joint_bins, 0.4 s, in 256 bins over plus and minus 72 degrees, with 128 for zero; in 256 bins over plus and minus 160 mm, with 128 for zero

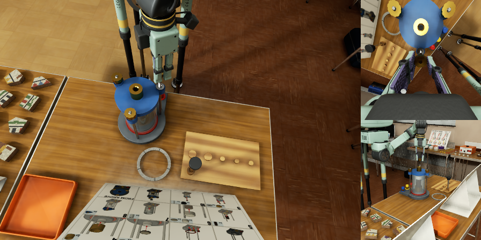R joints -84 112 59 121 55 102 -166, 547 86 1036, 0 0 -100, -87 -49 0, 27. Torso joints 614. Base. Camera 883 134 1457, -43 4 -90, -8 99 8

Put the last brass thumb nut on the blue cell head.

128 125 131 132 132 126 127 38 127 128 128 128
